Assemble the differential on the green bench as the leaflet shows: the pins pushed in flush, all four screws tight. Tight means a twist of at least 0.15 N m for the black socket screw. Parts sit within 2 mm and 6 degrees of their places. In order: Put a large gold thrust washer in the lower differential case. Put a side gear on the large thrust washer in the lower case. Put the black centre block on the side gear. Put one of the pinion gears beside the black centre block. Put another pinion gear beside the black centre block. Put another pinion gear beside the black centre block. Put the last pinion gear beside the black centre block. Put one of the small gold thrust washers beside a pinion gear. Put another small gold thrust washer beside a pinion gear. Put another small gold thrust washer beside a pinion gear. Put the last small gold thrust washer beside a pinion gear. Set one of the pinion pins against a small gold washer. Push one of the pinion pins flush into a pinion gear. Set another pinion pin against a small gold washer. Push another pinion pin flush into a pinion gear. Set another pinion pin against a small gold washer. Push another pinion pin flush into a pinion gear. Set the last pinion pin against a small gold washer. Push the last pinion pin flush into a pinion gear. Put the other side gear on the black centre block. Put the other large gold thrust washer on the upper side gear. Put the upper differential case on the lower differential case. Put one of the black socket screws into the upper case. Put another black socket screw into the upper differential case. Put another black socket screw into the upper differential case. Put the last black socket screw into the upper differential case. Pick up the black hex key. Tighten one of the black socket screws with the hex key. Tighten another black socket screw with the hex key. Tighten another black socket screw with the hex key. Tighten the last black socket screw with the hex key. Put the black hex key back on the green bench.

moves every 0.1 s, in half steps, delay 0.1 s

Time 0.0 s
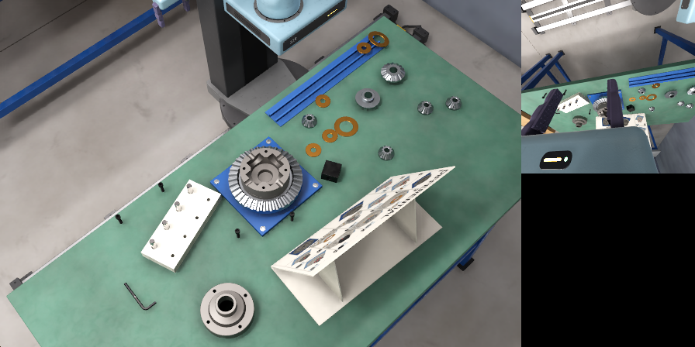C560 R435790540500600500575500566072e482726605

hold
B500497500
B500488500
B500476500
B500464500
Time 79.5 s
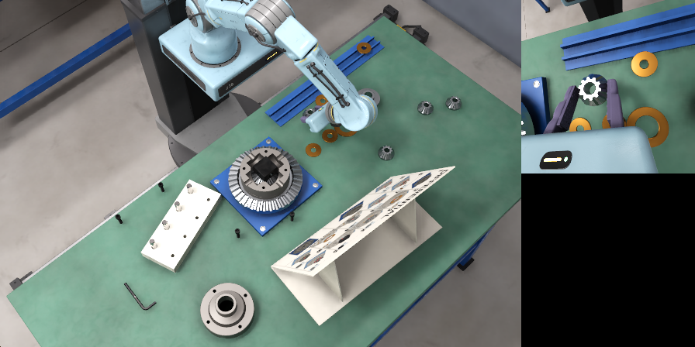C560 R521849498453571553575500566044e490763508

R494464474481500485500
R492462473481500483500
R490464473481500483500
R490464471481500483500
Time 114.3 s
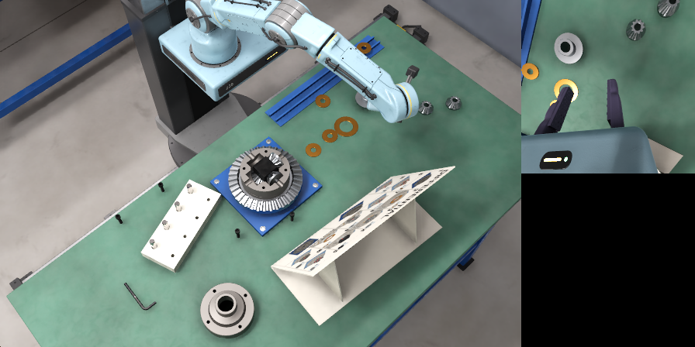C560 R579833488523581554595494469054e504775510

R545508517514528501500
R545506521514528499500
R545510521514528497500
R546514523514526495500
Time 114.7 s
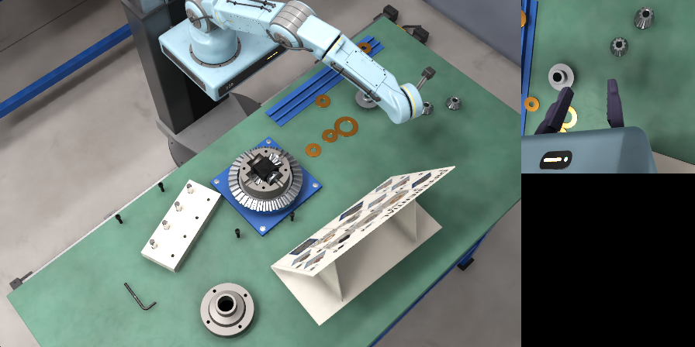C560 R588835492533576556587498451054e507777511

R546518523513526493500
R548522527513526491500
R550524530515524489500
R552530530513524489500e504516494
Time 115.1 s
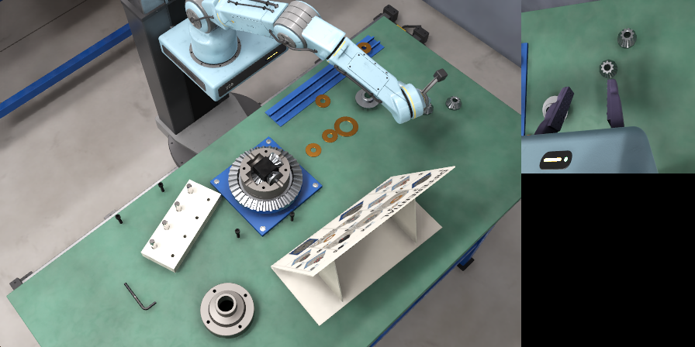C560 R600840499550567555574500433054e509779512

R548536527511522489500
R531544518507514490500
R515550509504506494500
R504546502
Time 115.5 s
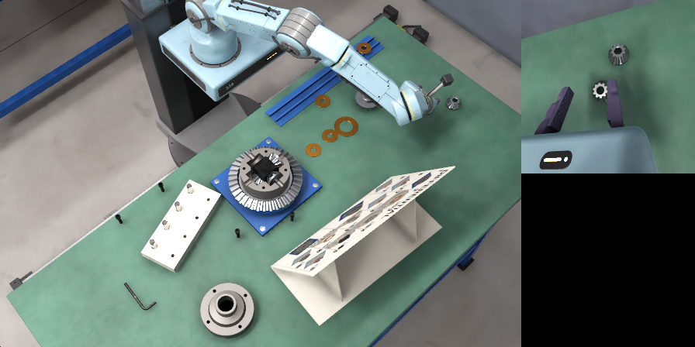C560 R607849503560560553566500425054e511784510

R500540500
R500528500
R500520500
hold
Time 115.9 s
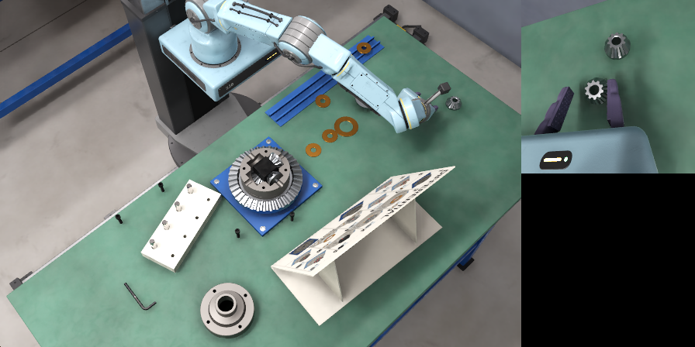C560 R607856503560560553566500425054e512788508

R500502500
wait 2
R500502500
R500506500
R500510500
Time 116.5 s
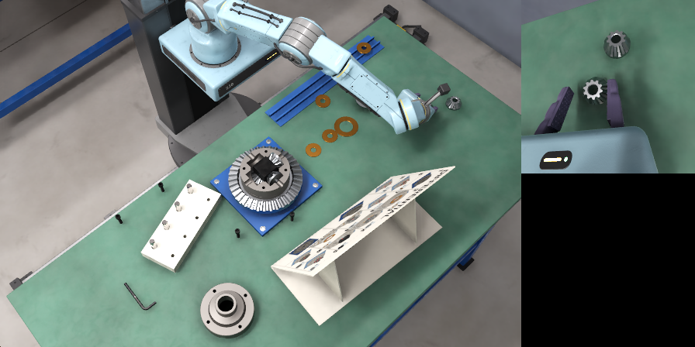C560 R607856503560560553566500425054e512789508

R500510500
R500508502
R500506502
R498506502
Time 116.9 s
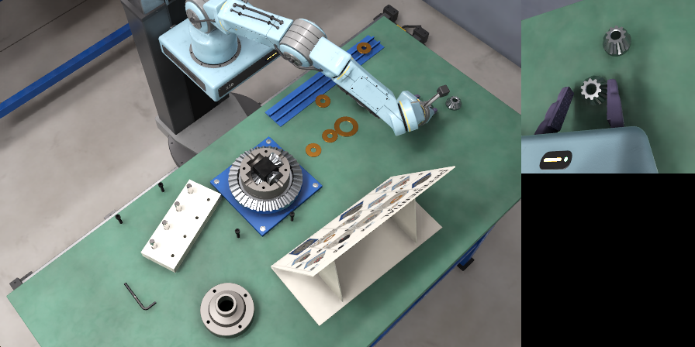C560 R607858503560560553566500425054e512790508

hold
R500502500
R500504500
R500504500
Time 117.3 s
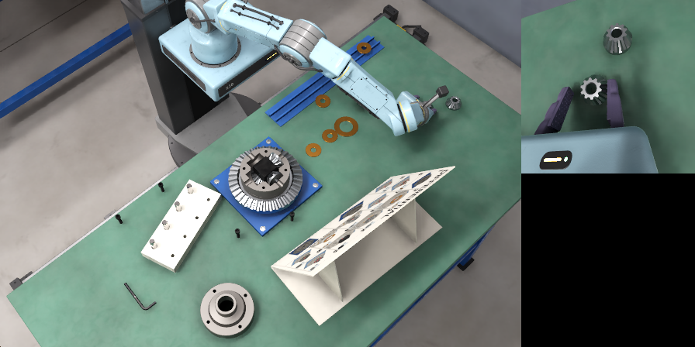C560 R607859503560560553566500425054e512790508

R500504502
R500504502
R500500500
hold
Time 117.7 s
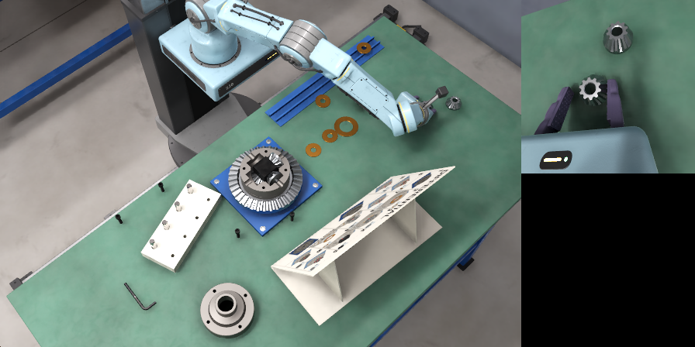C560 R607860503560560553566500425054e512790508

hold
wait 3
R500500500500500500494
hold
hold
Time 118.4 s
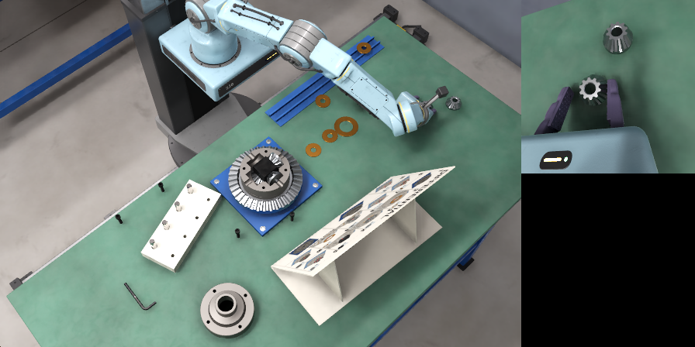C560 R607860503560560553566500425048e512790508

hold
R500500500500500500496
hold
R500500500500500500490
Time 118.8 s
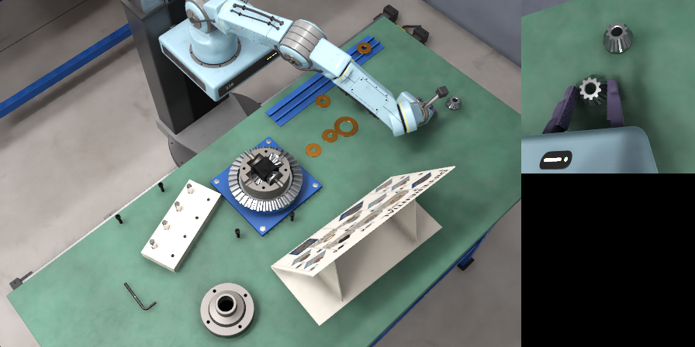C560 R607860503560560553566500425045e512790508

R500500500500500500490
R500500500500500500490
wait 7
R500496500
R500490500
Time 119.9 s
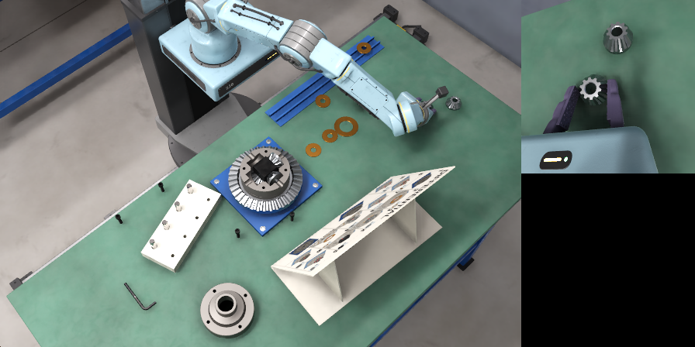C560 R607860503560560553566500425044e512790508

R500484500
R502482502
R502482502
R500480500
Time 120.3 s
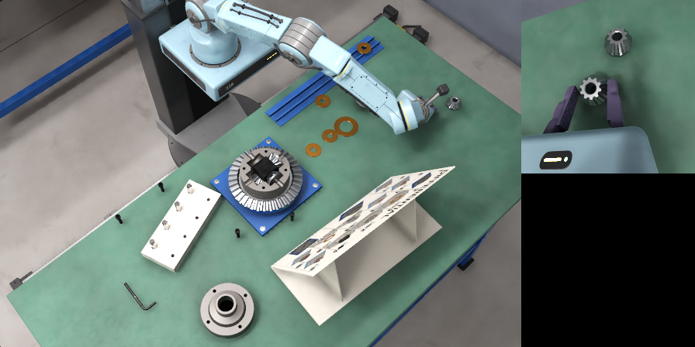C560 R607856503560560553566500425044e512788509

R498482498
R498488500
R500494500
hold
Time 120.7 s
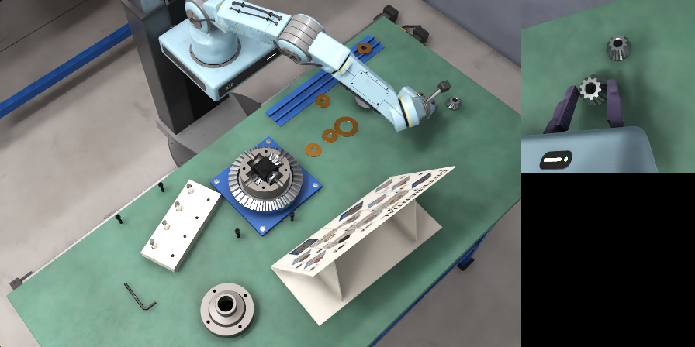C560 R607853503560560553566500425044e511786509

hold
hold
hold
R500504500
R500510500
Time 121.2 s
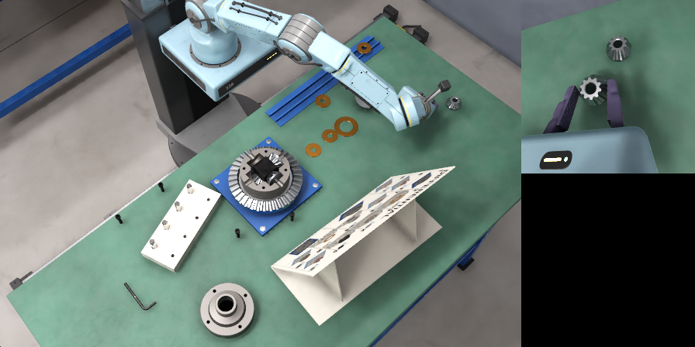C560 R607854503560560553566500425044e511786509

R500512500
R500510500
R500510500
R500512500
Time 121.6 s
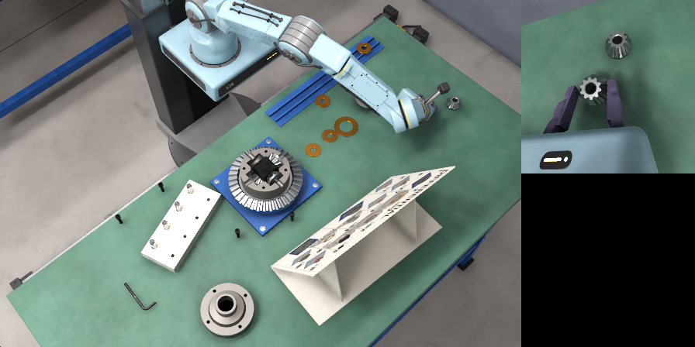C560 R607856503560560553566500425044e512788509

R500510500
R500508500
R500506500
hold
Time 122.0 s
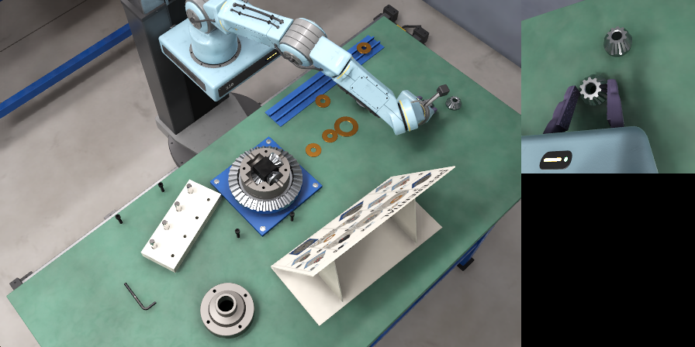C560 R607858503560560553566500425044e512789508

R500502500
R500502500
R500502500
R498502500
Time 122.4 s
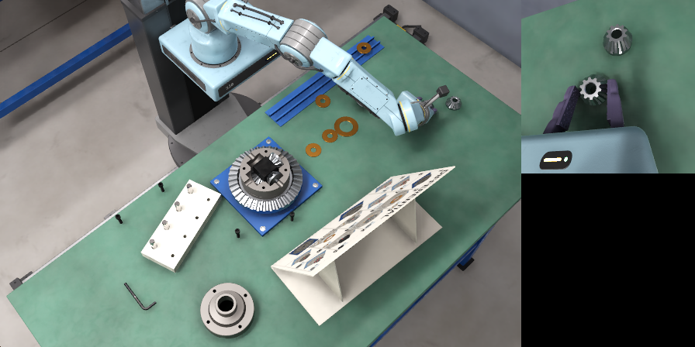C560 R607859503560560553566500425044e512790508

R498502500
R500502498
R500502498
R500504500
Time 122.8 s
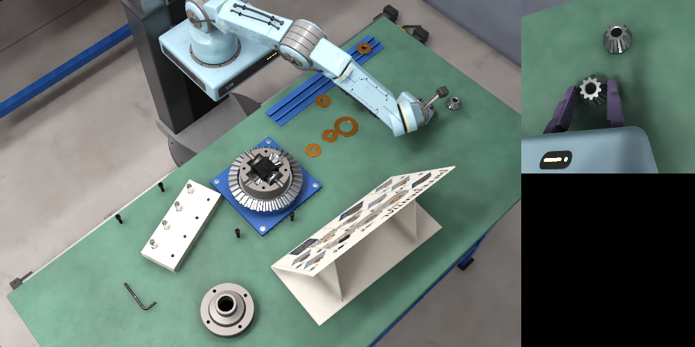C560 R607860503560560553566500425044e512790508

hold
R500500500
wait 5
R500500500500500500514
R500500500500500500509
hold
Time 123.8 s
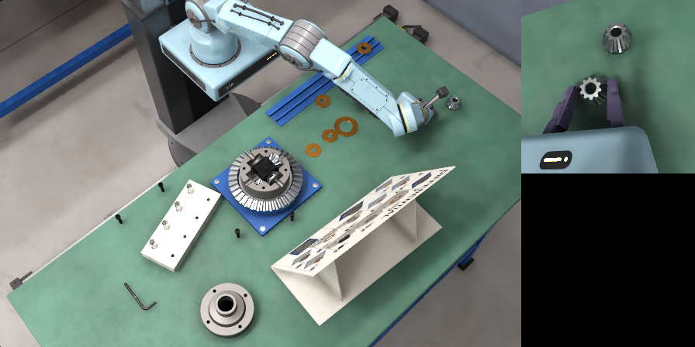C560 R607860503560560553566500425048e512790508

hold
hold
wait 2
R502500498
R502500496
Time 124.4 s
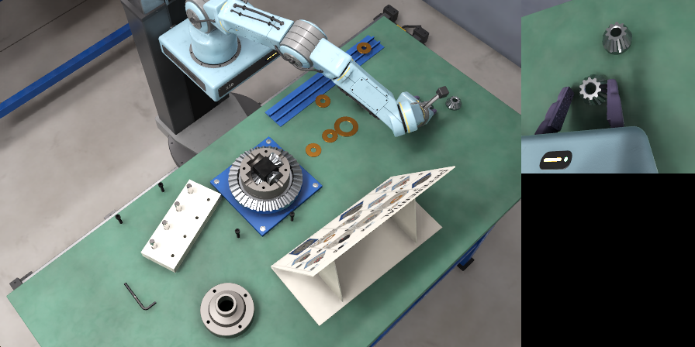C560 R607860503560560553566500425053e512791508

R502500498
hold
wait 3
R500502498
R500504498
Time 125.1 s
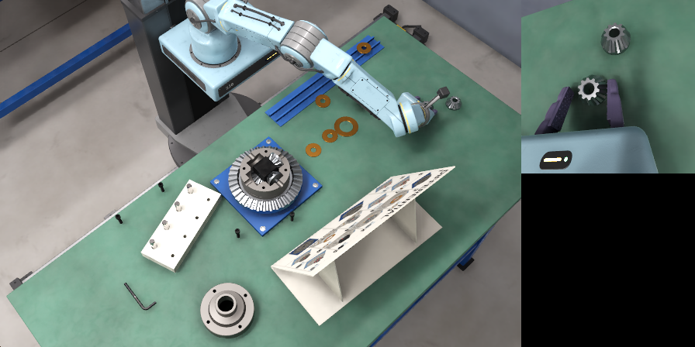C560 R608860503560560553566500425053e513791508

R500504500
R500504500
R500504500
R500504500
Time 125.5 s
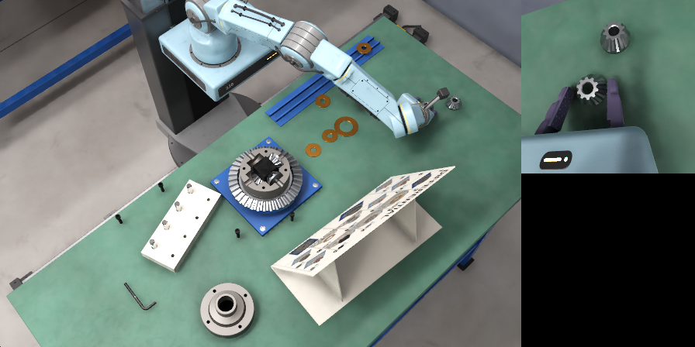C560 R608861502560560553566500425053e513792508

R500504500
hold
R500500500
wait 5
R500500500500500500495
hold
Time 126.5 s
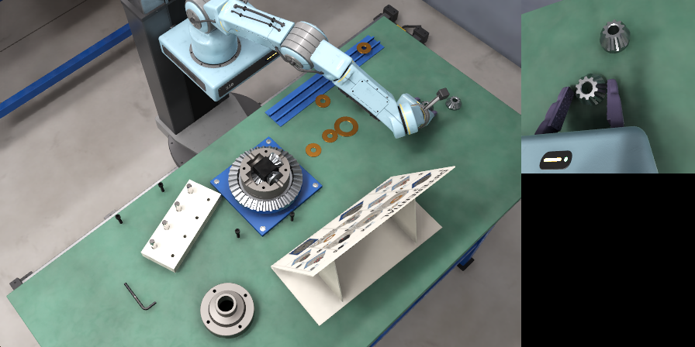C560 R608861502560560553566500425053e513792508

hold
hold
R500500500500500500496
hold
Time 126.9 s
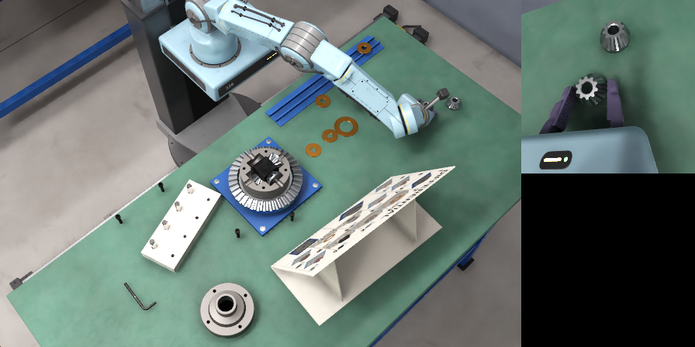C560 R608861502560560553566500425047e513792508

R500500500500500500492
hold
hold
R500500500500500500490
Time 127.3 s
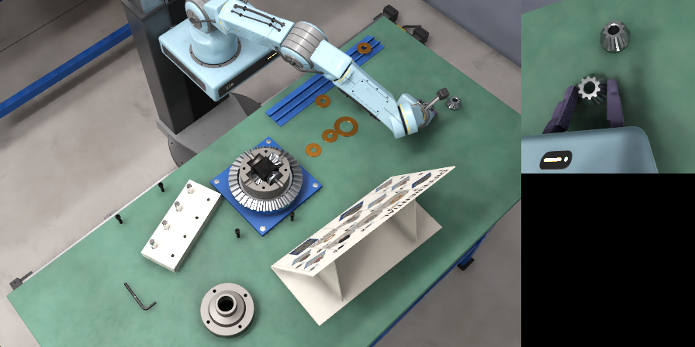C560 R608861503560560553566500425045e513792508

hold
hold
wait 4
R500494500
R500488502
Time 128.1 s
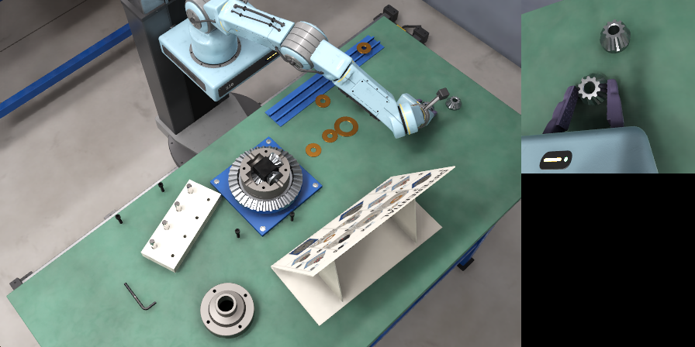C560 R608860502560560553566500425045e513791508

R500480500
R500474498
R498470496
R498466496
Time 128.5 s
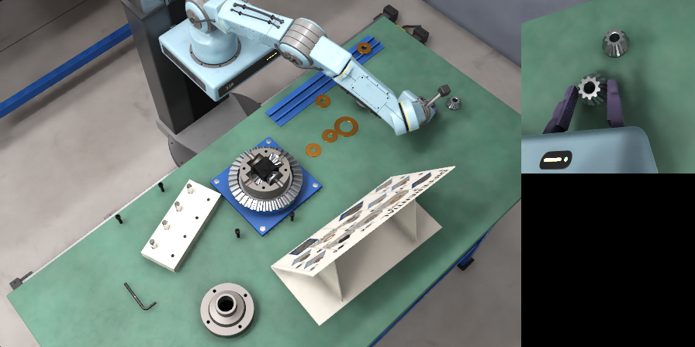C560 R608856502560560553566500425045e512789508

R498466496500500502500
R496464496498500502500
R490466495496500502500
R482468493496500506500
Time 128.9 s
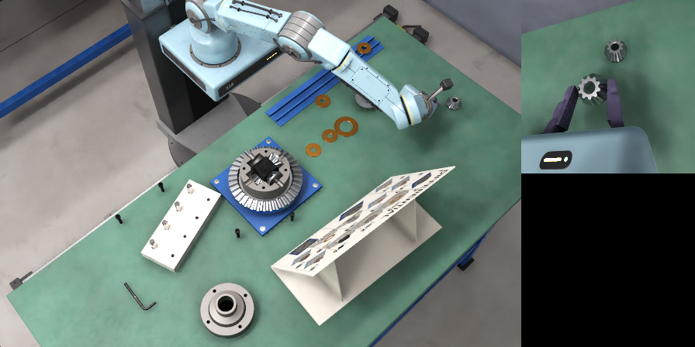C560 R607849501560561552566500425045e511785510

R475470486495500508500
R467472482491500509500
R458474477489500513500
R452474475489500515500
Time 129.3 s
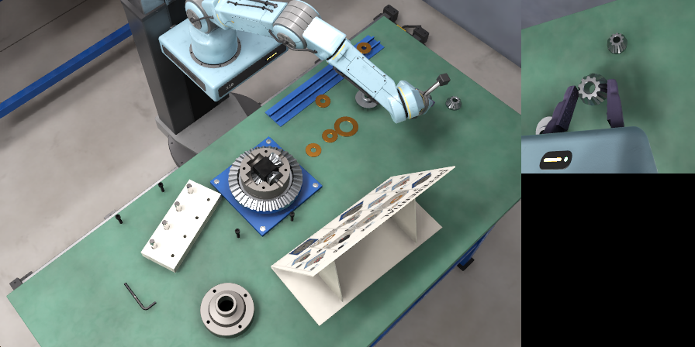C560 R601842498556567549566500425045e508778512

R448474474487500515500
R444474474487500515500
R444476476487500515500
R446478476487500515500
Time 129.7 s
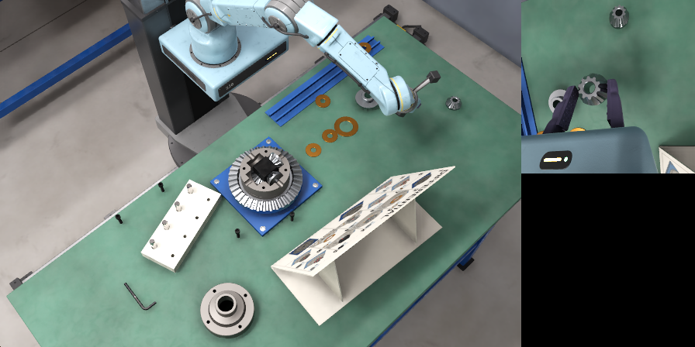C560 R587836492546579541566500425045e502766516

R448476474487500515500
R448476474487500517500
R448478474487500515500
R446482474487500515500
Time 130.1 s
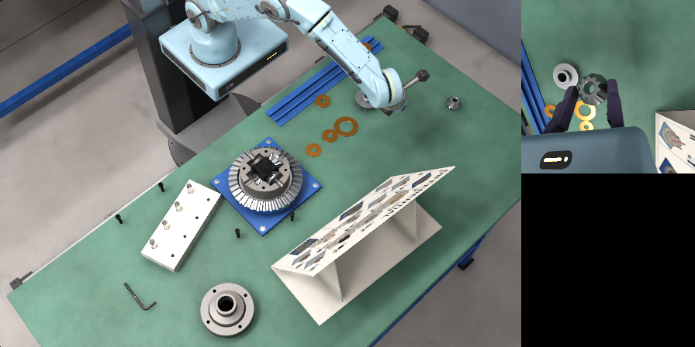C560 R575831486537587532566500425045e498759520

R444484472487500515500
R448486470487500515500
R448490468487500515500
R448492468489500513500
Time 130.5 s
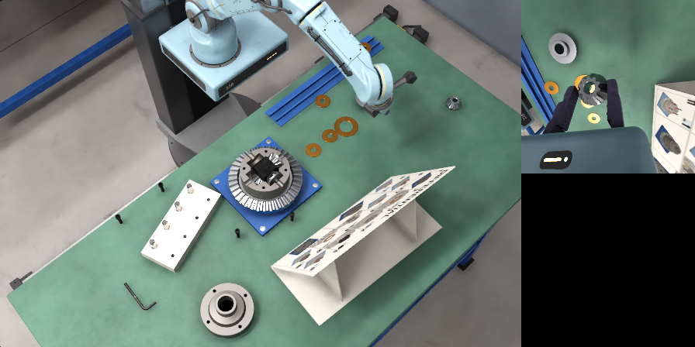C560 R563828480526594523566500425045e495754523

R446496468489500513500
R444498466487500513500
R446496466487500513500
R448494466489500515500
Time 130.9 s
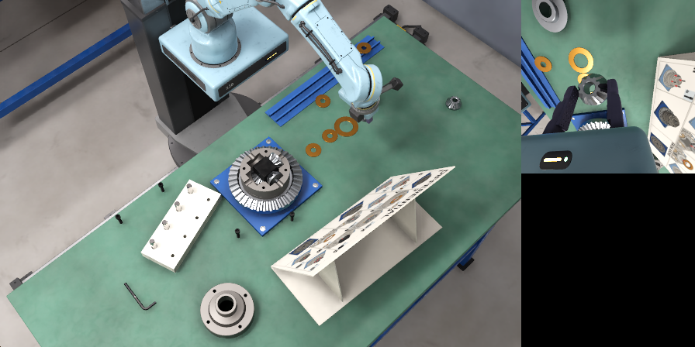C560 R551828473517598514566499425045e492751524

R446494468489500515500
R444494470489500513500
R444494472489500513500
R446494470487502513500
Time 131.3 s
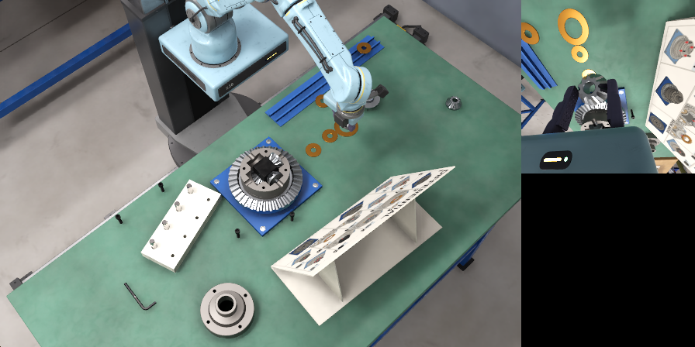C560 R539826466506600506566500425045e490749525

R444492470487502513500
R442490470489500513500
R442492468489500515500
R444492468487500515500
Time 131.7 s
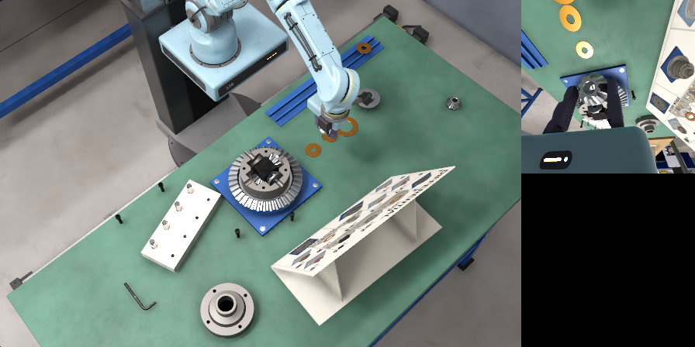C560 R526825459496600496566500425045e487747526

R446492470487500513500e486492501
R446492468489500513500
R446494468489500513500
R446494468487500513500
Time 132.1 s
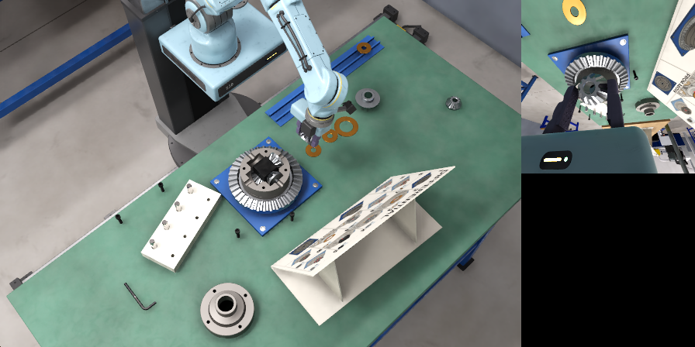C560 R514824452486598487566500425045e485746526

R442492470487500513500
R440492470489500515500
R444494468489500515500
R446494466487500513500
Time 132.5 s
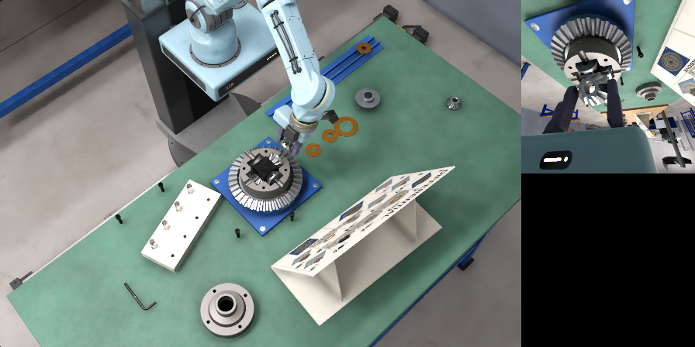C560 R501822445476595479566500425045e483745526

R444492466487500513500
R444490468489502513500
R446492470489502513500
R450498470487500513500
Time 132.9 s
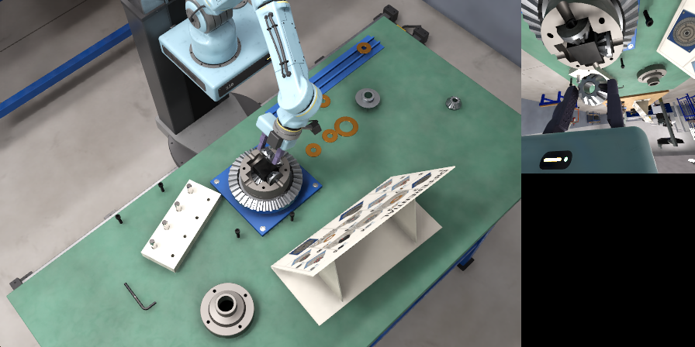C560 R489821438467589470566500425045e483745525

R458510477487500513500
R467524482489500513500
R481534491491500511500
R492534499493500508500
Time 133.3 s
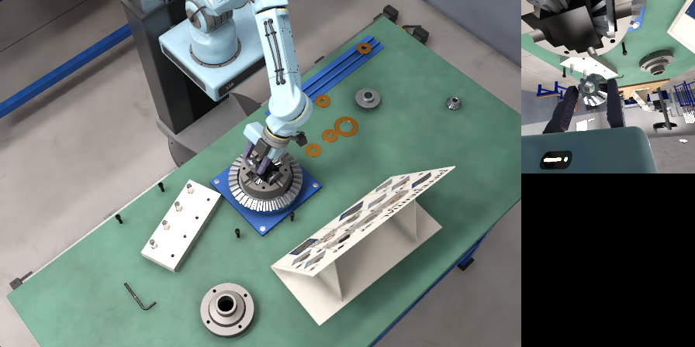C560 R481825434459583463566500425045e485747524

R498530504496500506500
R500524502496500506500
R500516502
R502510502
